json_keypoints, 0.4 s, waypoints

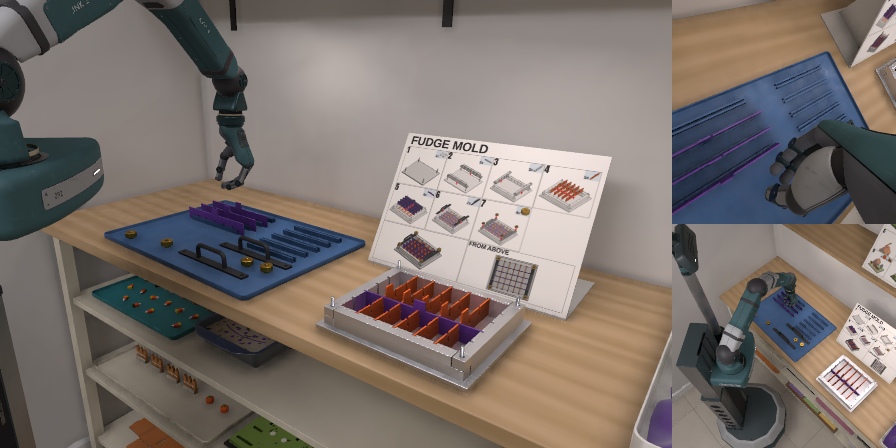R 283 541 992, -57 21 -80, 70 -38 -60, 10, tips 15 34 125, 24 59 125, 6 59 125. Base. Camera 484 -723 1309, 5 94 -33, 100 -6 0
{"arm": {"points": [350.9, 515.6, 1087.3, 272.5, 547.0, 1000.8, 293.6, 535.5, 982.7], "thumb": [14.6, 34.1, 124.5], "index": [24.1, 59.2, 125.0], "middle": [6.1, 59.3, 125.4]}, "base": [0.0, 0.0, 0.000]}

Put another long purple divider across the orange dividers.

{"arm": {"points": [350.4, 515.5, 1087.8, 271.9, 547.0, 1001.3, 293.2, 535.4, 983.0], "thumb": [14.7, 34.3, 124.6], "index": [24.1, 58.5, 125.0], "middle": [6.0, 58.7, 125.4]}, "base": [57.7, 3.3, 0.122]}
